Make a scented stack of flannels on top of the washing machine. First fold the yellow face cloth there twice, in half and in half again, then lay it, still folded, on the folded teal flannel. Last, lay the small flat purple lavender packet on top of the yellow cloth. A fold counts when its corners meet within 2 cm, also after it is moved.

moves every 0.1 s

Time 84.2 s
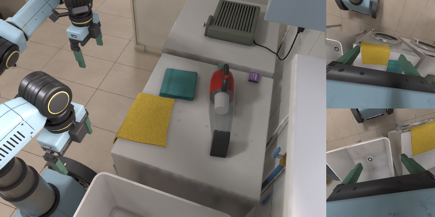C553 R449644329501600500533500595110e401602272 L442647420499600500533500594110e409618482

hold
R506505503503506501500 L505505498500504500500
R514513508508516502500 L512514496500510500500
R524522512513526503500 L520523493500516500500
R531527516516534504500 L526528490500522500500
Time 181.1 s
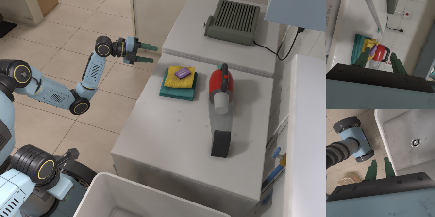C553 R431689315500600500589500454022e392635250 L495685466596527508527404502058e405729436

hold
hold
hold
hold
hold
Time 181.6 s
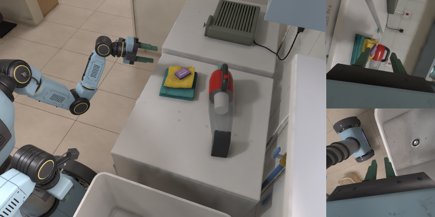C553 R431689315500600500589500454022e392635250 L495685466596527508527404502058e405729436

done
